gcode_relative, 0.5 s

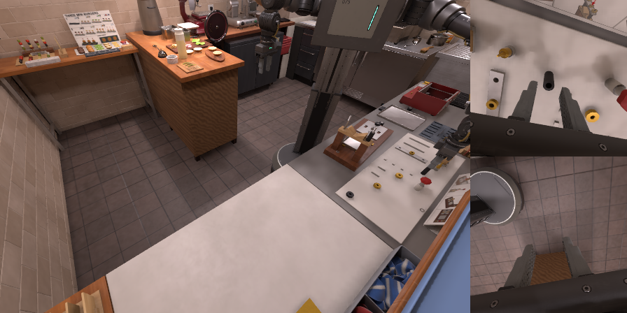R 432 -350 1182, 0 0 -100, 89 -45 0, 42. L 538 499 938, -1 0 -100, 89 -46 -1, 34. Base. Camera 1437 -86 1580, -65 -27 -71, -39 92 0

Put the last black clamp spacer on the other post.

T2 G91 G1 X-0.2 Y0.3 Z-14.2 A-0.4 B-0.2 C0.0 S33.5
